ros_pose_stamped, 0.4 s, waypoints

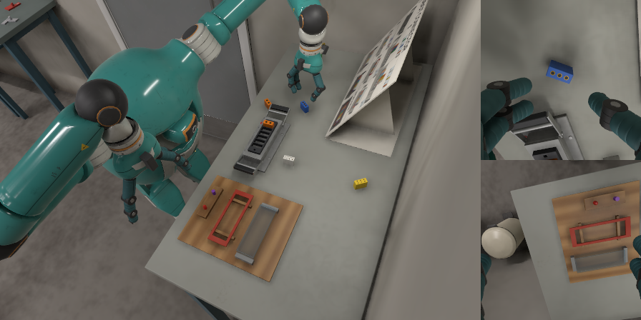R 373 -233 260, 0 0 -100, 0 100 0, 126, tips 0 -75 146, 12 74 147, -12 74 147. L 397 319 80, -5 -10 -99, 98 -22 -3, 51, tips 0 34 145, 12 -34 147, -12 -33 146. Base. Camera 785 -373 793, -45 42 -79, 80 58 -15
right_pose: {position: {x: 0.3726, y: -0.2328, z: 0.2601}, orientation: {x: 0.000, y: -1.000, z: -0.001, w: 0.000}}
right_gripper: {position: 0.1261}
right_thumb: {thumb_x: 0.0000, thumb_y: -0.0749, thumb_z: 0.1456}
right_index: {index_x: 0.0115, index_y: 0.0736, index_z: 0.1467}
right_middle: {middle_x: -0.0115, middle_y: 0.0736, middle_z: 0.1467}
left_pose: {position: {x: 0.3974, y: 0.3190, z: 0.0804}, orientation: {x: 0.779, y: 0.624, z: -0.050, w: 0.022}}
left_gripper: {position: 0.0511}
left_thumb: {thumb_x: 0.0000, thumb_y: 0.0344, thumb_z: 0.1450}
left_index: {index_x: 0.0115, index_y: -0.0344, index_z: 0.1467}
left_middle: {middle_x: -0.0115, middle_y: -0.0333, middle_z: 0.1462}
base: {forward: 0.0000, left: 0.0000, turn_left: 0.000}

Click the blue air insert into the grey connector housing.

left_pose: {position: {x: 0.3963, y: 0.3170, z: 0.0640}, orientation: {x: 0.787, y: 0.615, z: -0.049, w: 0.021}}
left_thumb: {thumb_x: 0.0000, thumb_y: 0.0347, thumb_z: 0.1451}
left_index: {index_x: 0.0115, index_y: -0.0337, index_z: 0.1459}
left_middle: {middle_x: -0.0115, middle_y: -0.0337, middle_z: 0.1463}
